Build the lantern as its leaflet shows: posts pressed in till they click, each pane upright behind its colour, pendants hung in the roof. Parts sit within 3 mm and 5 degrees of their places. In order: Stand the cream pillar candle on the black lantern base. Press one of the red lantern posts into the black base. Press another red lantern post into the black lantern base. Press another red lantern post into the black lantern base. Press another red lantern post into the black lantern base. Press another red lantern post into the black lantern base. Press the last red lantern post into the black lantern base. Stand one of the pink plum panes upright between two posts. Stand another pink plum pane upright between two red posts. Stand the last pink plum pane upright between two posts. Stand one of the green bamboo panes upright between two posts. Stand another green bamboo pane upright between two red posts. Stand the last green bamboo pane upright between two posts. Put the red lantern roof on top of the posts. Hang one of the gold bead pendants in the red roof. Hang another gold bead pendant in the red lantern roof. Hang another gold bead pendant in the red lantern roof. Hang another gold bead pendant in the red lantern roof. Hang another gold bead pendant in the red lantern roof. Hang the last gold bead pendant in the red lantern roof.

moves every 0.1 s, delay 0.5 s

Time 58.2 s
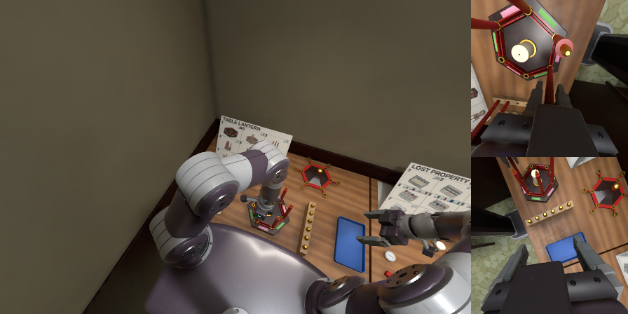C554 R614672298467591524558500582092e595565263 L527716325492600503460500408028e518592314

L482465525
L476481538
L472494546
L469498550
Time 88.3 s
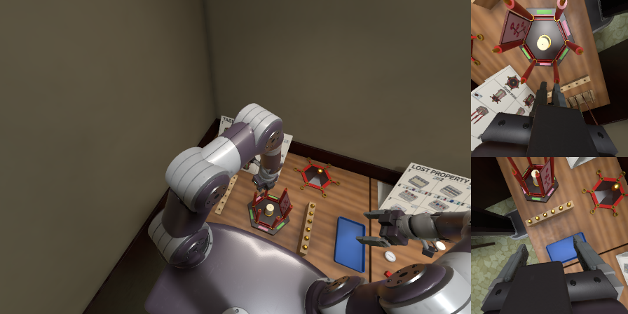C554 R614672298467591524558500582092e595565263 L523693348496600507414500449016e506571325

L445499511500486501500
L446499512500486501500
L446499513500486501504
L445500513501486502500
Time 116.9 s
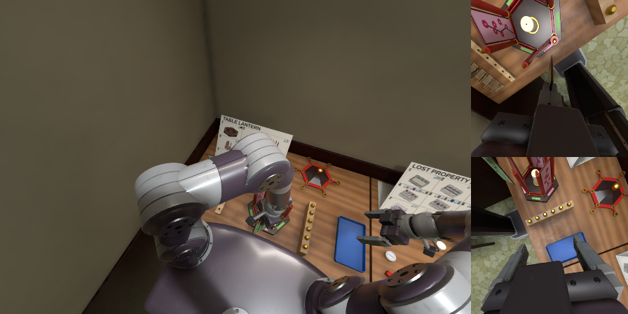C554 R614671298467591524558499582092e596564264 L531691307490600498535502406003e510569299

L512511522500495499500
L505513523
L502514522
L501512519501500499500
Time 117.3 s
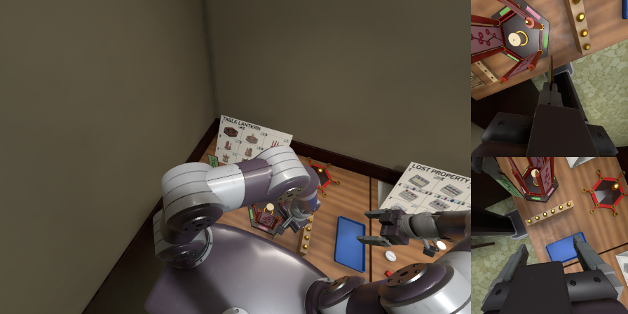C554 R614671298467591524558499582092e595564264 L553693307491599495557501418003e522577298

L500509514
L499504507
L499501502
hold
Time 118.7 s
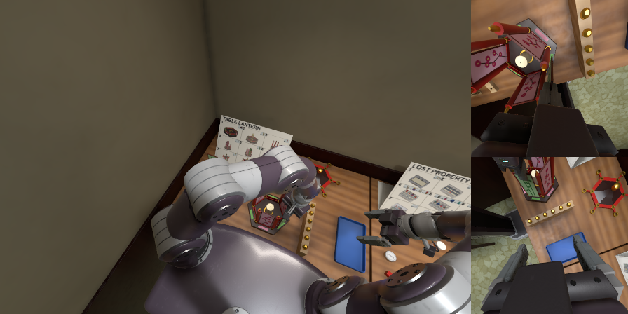C554 R614671298467591524558500582092e595564264 L557702320493600495561500420003e525587306

L496503505
L497504503
L498505501
L499508500
L499510500
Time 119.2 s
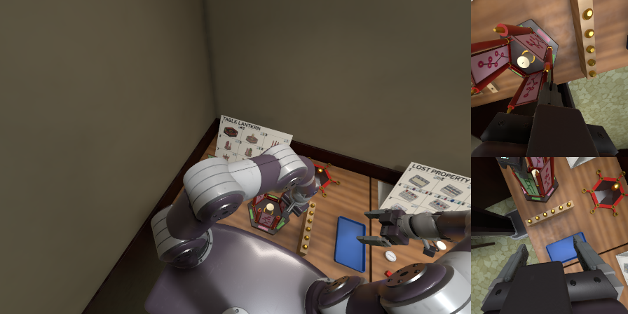C554 R614671298467591524558500582092e595564264 L556702322493600494561500420003e525588308

L499509500
L498506500
L499502500
hold
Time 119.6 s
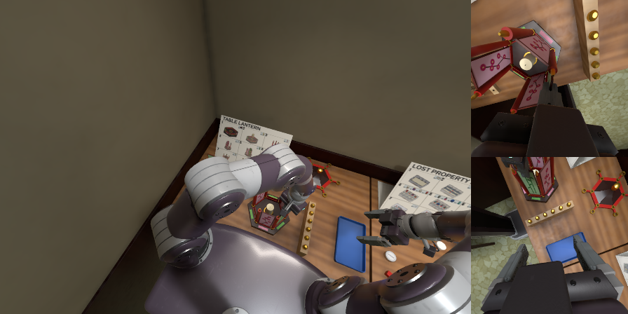C554 R614671298467591524558500582092e595564264 L556704324492600494561500420004e525590309

hold
hold
L498499499500500500514
L498499499500500500506
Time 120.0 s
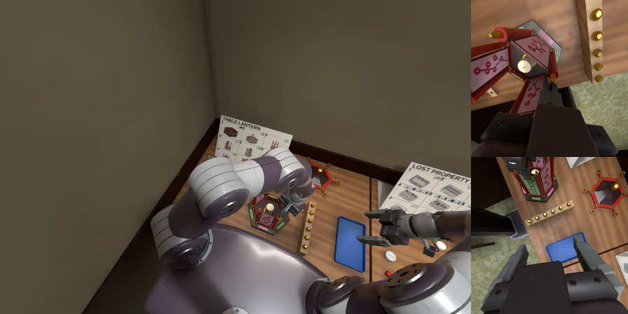C554 R614671298467591524558500582092e595564264 L556708324492600494561500420004e526592309

hold
hold
hold
hold
L500498500
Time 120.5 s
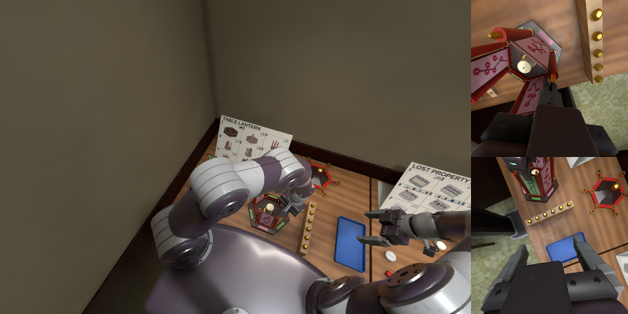C554 R614671298467591524558500582092e595564264 L556708324492600495561500420015e526592309

hold
L499498500
L498498499
L498497499
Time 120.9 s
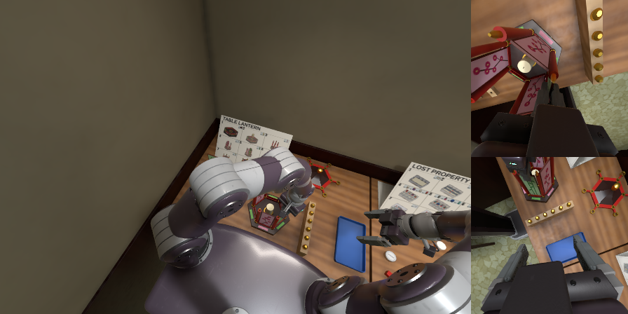C554 R614671298467591524558500582092e595564264 L556708324492600495561500420009e526592309

L498497499
L498497499
L499495500
L499491500
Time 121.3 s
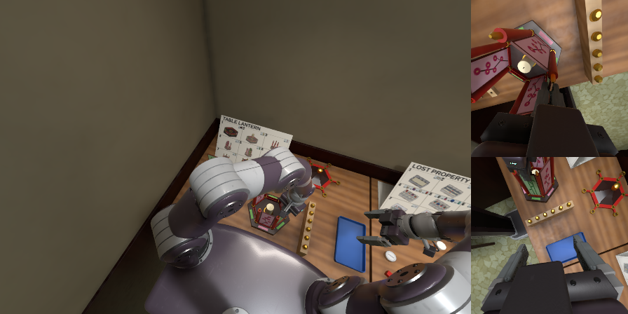C554 R614671298467591524558500582092e595564264 L556708324492600495561500420009e526592309

L498486500
L498477500500501500500
L496470502500504500500
L482472511500509500500
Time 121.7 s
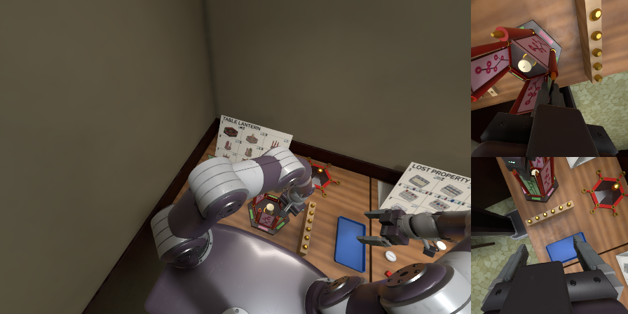C554 R614671298467591524558500582092e595564264 L556707324492600495561500420009e526591309

L466479520500514500503
L455489526500515500500
L451497528500514501504
L450500529500514501500
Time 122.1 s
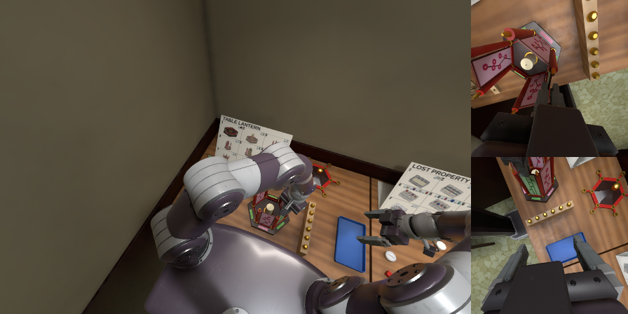C554 R614671298467591524558500582092e595564264 L556699324493600495560500420009e523584308

L452501528500514501500
L451501528501515501500
L452500527501514501503
L453499528501514501500
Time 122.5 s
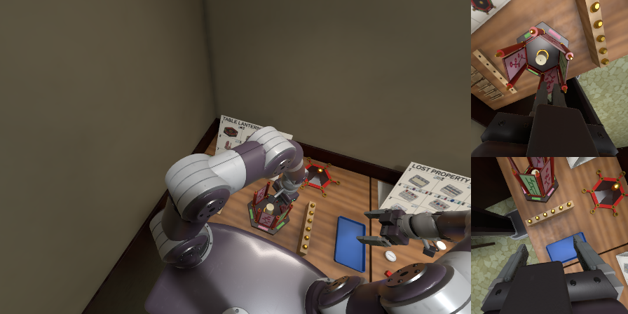C554 R614671298467591524558500582092e595564264 L544692331493600496546500411012e516577312

L453499529501514501500
L451499529500514501500
L450499529500514501503
L450499530501515501500
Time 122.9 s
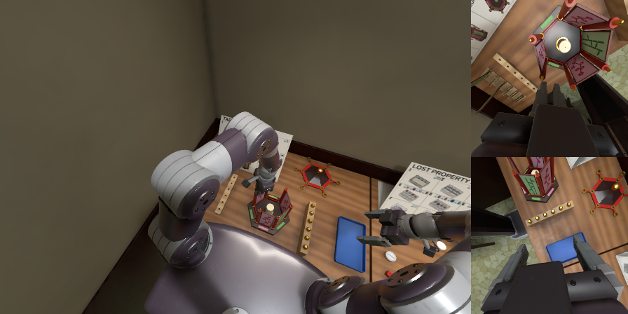C554 R614671298467591524558500582092e596564264 L524692344492600497526500403013e505574320

L451500530501514501500
L452501529501514501500
L451502529501514501504
L453502529501514501500
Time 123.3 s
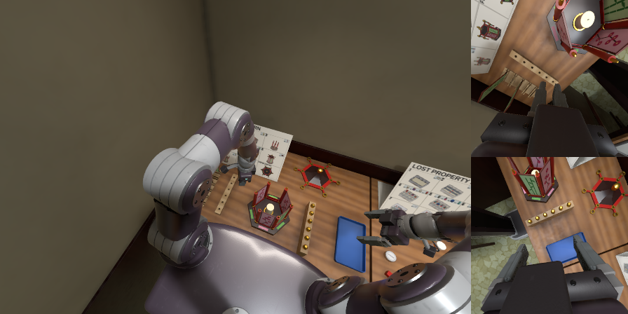C554 R614671298467591524558500582092e596564264 L502692357492600499503499400019e491573330

L455503530501514501500
L460510526501513501500
L466518521501510501500
L478519513501506501500
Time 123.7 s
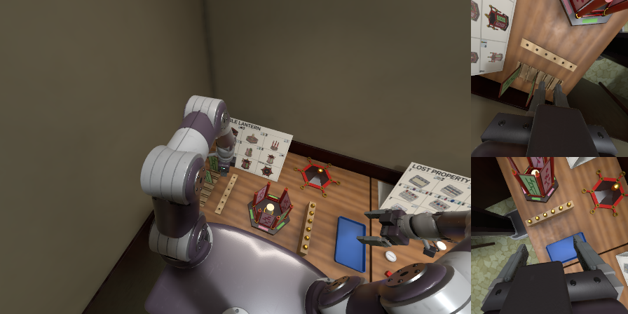C554 R614671298467591524558499582092e596564263 L485692368492600501485500401019e481574335

L491515505
L498508501
hold
L500499499500500500500
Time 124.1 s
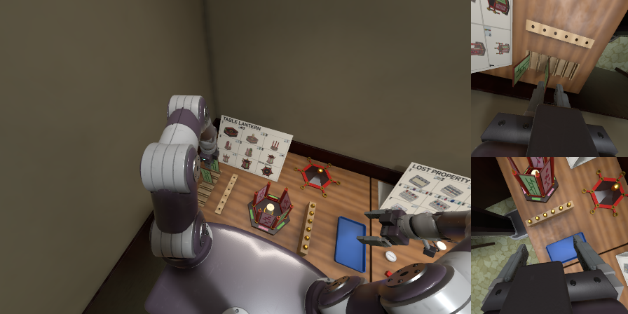C554 R614671298467591524558499582092e596564263 L467695380492600503466500406023e470579341

hold
hold
L500506498
L500513497
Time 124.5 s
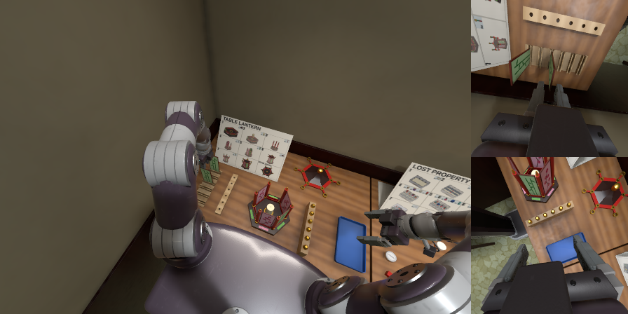C554 R614671298467591524558499582092e596564263 L461701384492600504461500408023e467585344

L500520497
L500521499
L500518500
L500513500
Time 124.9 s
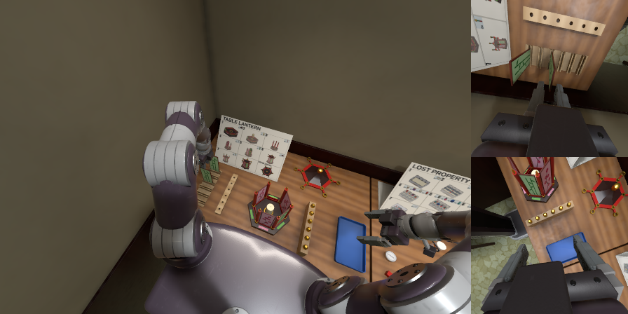C554 R614671298467591524558500582092e596564263 L461701384492600503461500408023e467586345

L500506499
hold
L500499499
L500499499501500500477
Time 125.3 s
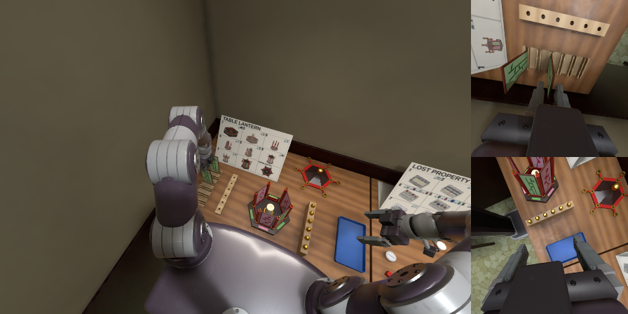C554 R614671298467591524558499582092e596564263 L461709383492600503461499408023e467592347

hold
L499499499500500500500
hold
hold
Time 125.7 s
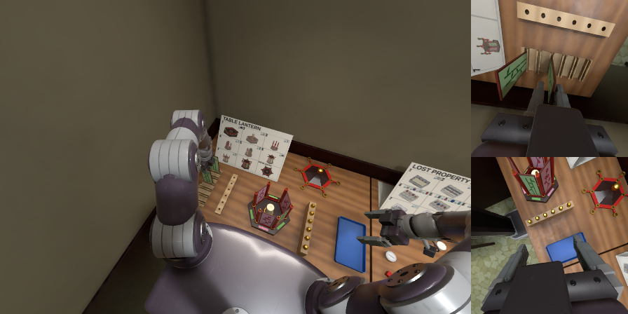C554 R614671298467591524558499582092e596564263 L461713383492600503461500408023e467595347

hold
hold
L500499499
hold
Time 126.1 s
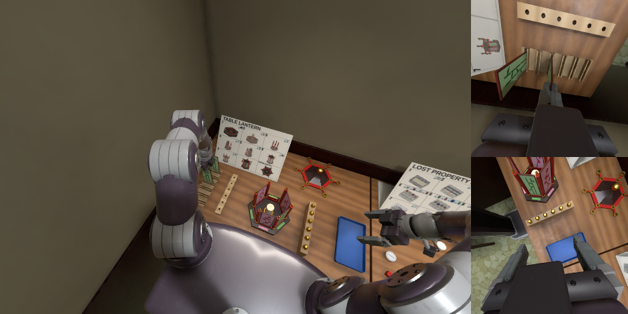C554 R614671298467591524558500582092e596564263 L461713383492600504461500408003e467595347

hold
L500490499
L501479498
L503470497
L508466495
L523470490
L538477485
L548484483
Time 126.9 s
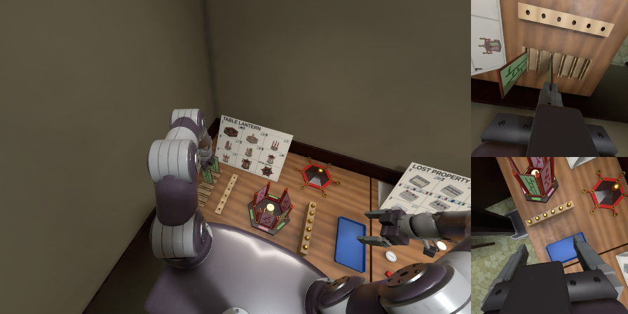C554 R614671298467591524558500582092e596564263 L462709383492600504461500408003e467591346

L554487482
L555492485
R499499499 L555496490
L557499493
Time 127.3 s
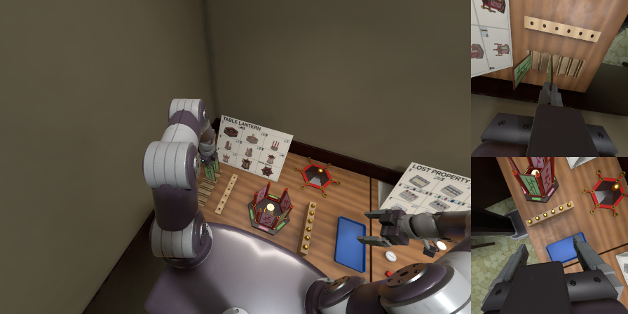C554 R614671298467591524558500582092e596564263 L468697381491600504461500408003e470582343

L557501492
L558502493
L560502494500499499500
L558501494
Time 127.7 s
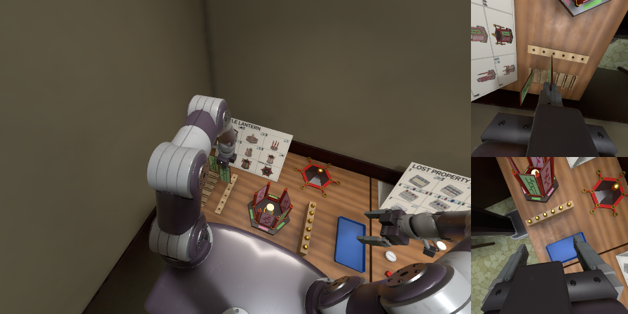C554 R614671298467591524558500582092e596564264 L494693375491599504461500408003e487577337

L555501494
L553501495
L550502495
L542505491
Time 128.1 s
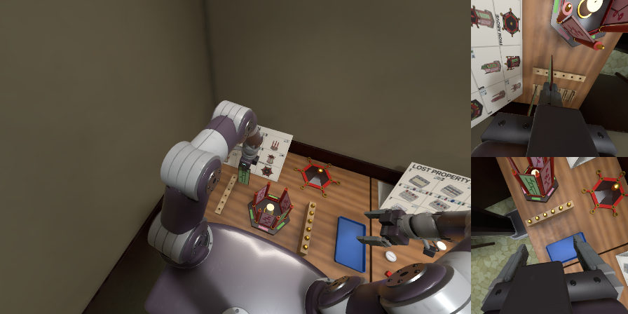C554 R614671298467591524558499582092e596564263 L518693372491599504461500408003e502581334

L532508486
L521510481
L514511478
L508511480
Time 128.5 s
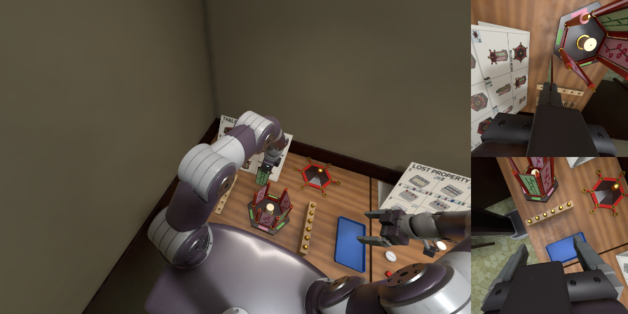C554 R614671298467591524558499582092e595564263 L538694370491599504462500408003e511585332

L505509485
L502505492
hold
hold
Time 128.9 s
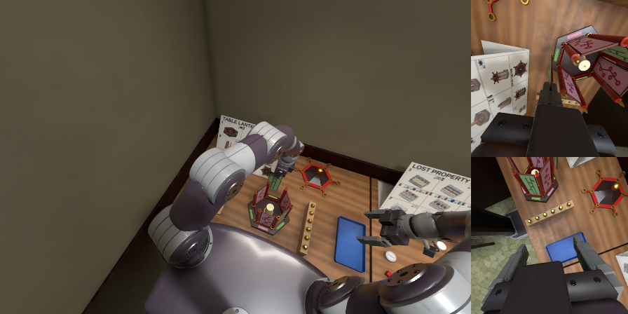C554 R614671298467591524558500582092e595564263 L551698363491600504462500408003e520592327

L498499499
L498499498500500499509
L497499494
L495499491
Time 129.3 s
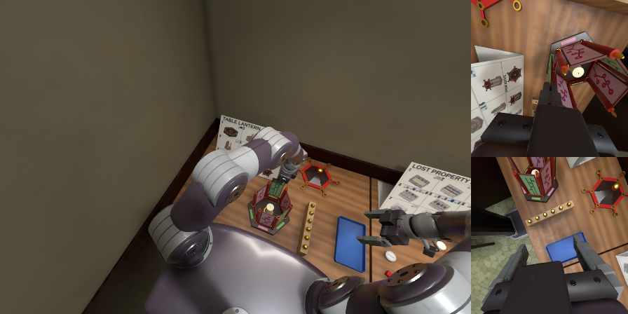C554 R614671298467591524558500582092e595564264 L553701359491600504462500408003e522593326

L495500489
L497501490
L498503493
L498504496
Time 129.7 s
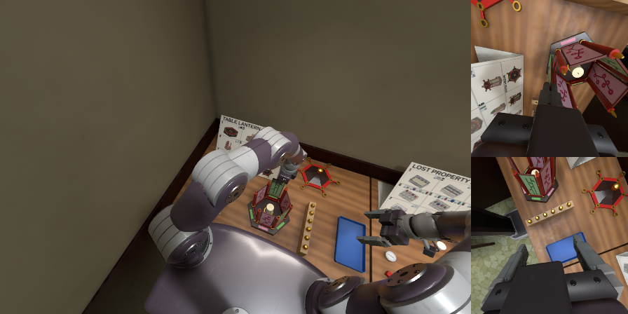C554 R614671298467591524558500582092e595564263 L553701358492600504462500408003e522592325

L497505498
L498506500
L498508500
L498509500
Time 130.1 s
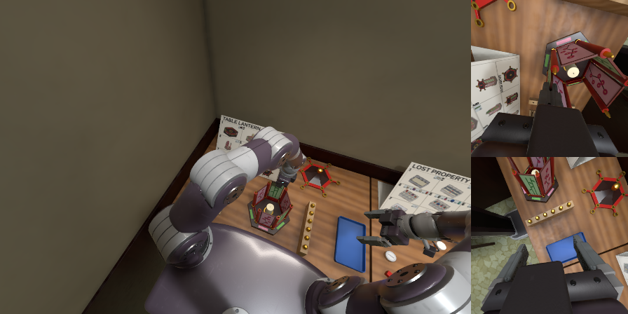C554 R614671298467591524558500582092e596564264 L552702355492600504462500408004e522591324

L498508499
L499505499
L499503499
hold
